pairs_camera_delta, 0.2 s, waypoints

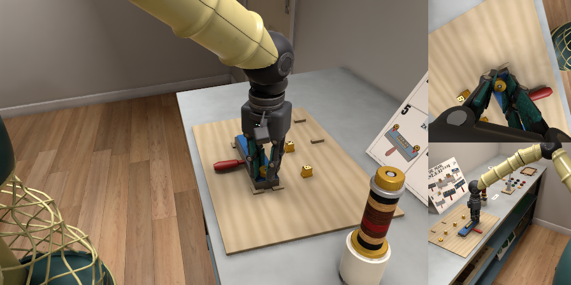R 106 51 641, 8 82 56, -86 -23 46, 21. Camera 468, -8 -82 -57

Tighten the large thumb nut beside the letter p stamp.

position x=+0 y=+0 z=+0 rotation rx=+0.1 ry=-0.5 rz=-0.4 grip=-21
